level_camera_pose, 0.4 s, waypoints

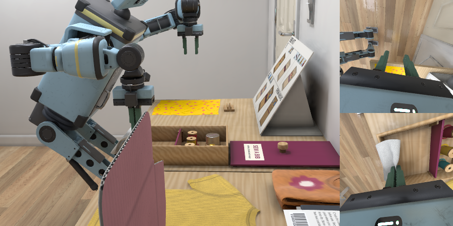R -118 385 1124, 0 100 0, 99 0 -13, 3. L 83 284 1867, 0 100 0, 97 0 -23, 40. Base. Camera 467, -1 29 96, 100 5 0
R471596531500600500599500487003 L521571717500600500597500477040 B500500500

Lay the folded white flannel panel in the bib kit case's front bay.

R482603529500600500599500487003
